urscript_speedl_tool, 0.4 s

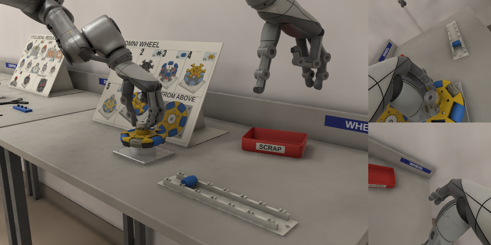R 176 98 613, 0 100 0, 91 0 40, 104, tips 9 -10 133, 26 112 135, 7 113 135, -11 43 71. L -103 228 841, -1 100 -1, -93 0 36, 23, tips 15 -31 134, 26 -70 135, 6 -70 135, -11 -47 60. Camera 1114, 0 26 96, 100 0 0

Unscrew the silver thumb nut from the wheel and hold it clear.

speedl(in_tool([0.000, 0.001, 0.001, 0.00, 0.00, 0.00]), a=5) # right
rq_move(0) # right
set_thumb([0.000, 0.000, 0.000]) # right
set_index([0.000, 0.000, 0.000]) # right
set_middle([0.000, 0.000, 0.000]) # right
set_ring([0.000, 0.000, 0.000]) # right
speedl(in_tool([-0.002, 0.001, 0.002, -0.01, 0.00, 0.56]), a=5) # left
rq_move(195) # left
set_thumb([-0.001, 0.058, 0.018]) # left
set_index([0.008, -0.031, 0.008]) # left
set_middle([0.000, -0.031, 0.011]) # left
set_ring([0.000, 0.000, 0.000]) # left
